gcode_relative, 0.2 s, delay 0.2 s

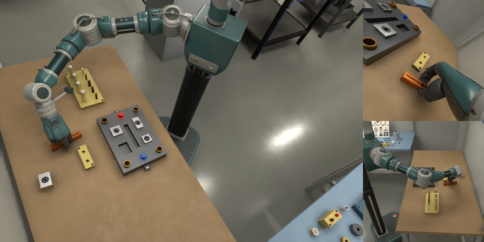R 585 -354 31, 0 1 -100, 47 88 1, 12, tips 15 33 124, 24 60 125, 6 61 125, -10 41 57, -21 41 52. Base. Camera 934 80 980, -58 -4 -81, -37 91 21

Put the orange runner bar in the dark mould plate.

G91 G1 X-4.5 Y6.8 Z19.6 A0.0 B0.2 C-6.6 S0.3
